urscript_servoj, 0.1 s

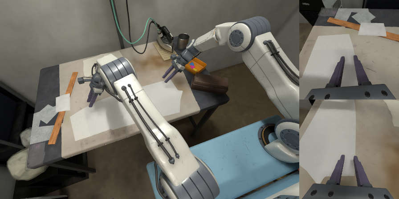R joints -4 64 74 52 51 58, 814 1 50, 1 61 -79, 100 -2 0, 28. L joints 15 69 61 -46 57 -65, 797 476 51, -12 60 -79, 98 19 0, 28. Torso joints 720. Camera 302 260 697, 52 -15 -84, -33 -95 -3
servoj([-0.0688, 1.1087, 1.3000, 0.8995, 0.8964, 1.0158]) # right
rq_move(164) # right
servoj([0.2603, 1.2034, 1.0702, -0.8101, 0.9979, -1.1352]) # left
rq_move(165) # left
set_torso([0.720])

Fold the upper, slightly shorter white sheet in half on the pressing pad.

servoj([-0.0698, 1.1671, 1.2690, 0.9185, 0.8782, 0.9882]) # right
servoj([0.2613, 1.2558, 1.0482, -0.8250, 0.9768, -1.1093]) # left
